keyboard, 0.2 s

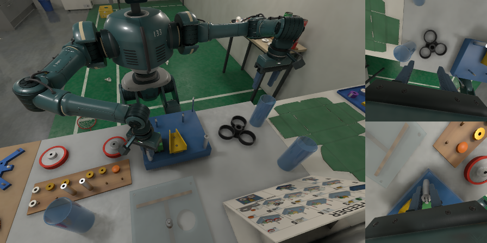R -128 566 328, 0 100 0, -94 0 33, 18. L 328 400 546, 0 100 0, -97 0 -26, 60. Base. Camera 693, 1 76 65, 100 -1 0

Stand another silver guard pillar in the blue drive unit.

R> f3 x18
